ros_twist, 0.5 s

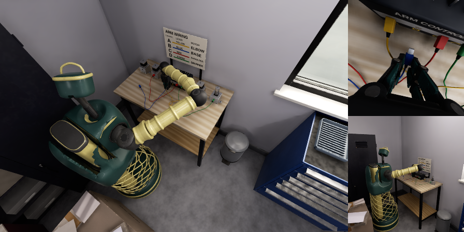R 710 -49 68, -1 1 -100, 2 -100 -1, 17. Base. Camera -109 -789 1201, 42 37 -83, 56 -82 -8

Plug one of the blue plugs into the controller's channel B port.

twist: {linear: {x: 0.019, y: -0.004, z: -0.007}, angular: {x: -0.01, y: 0.00, z: 0.00}}
gripper: {position: 0.000}
cmd_vel: {linear: {x: 0.000, y: 0.000}, angular: {z: 0.000}}
